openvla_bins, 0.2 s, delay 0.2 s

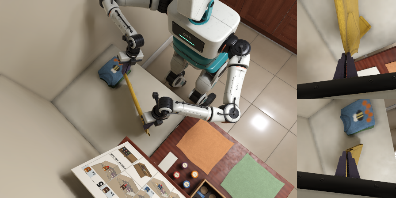R -141 -160 1235, -32 46 83, 87 -20 45, 4. L -11 145 1116, -32 46 83, 87 -19 45, 4. Base. Camera 1348, -11 -32 -94

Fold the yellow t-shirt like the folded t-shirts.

127 129 129 128 128 128 2 127 129 129 128 128 128 0 128 128 128
